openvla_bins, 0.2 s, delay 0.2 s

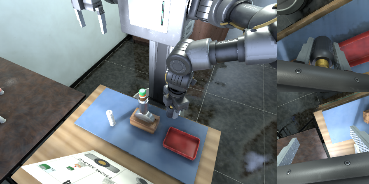R -183 -262 604, 4 67 75, 83 39 -40, 110. L 146 84 648, 4 66 75, 37 68 -63, 40. Camera 623, -4 -67 -74

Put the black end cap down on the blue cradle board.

128 128 128 128 128 128 255 128 130 130 128 128 128 69
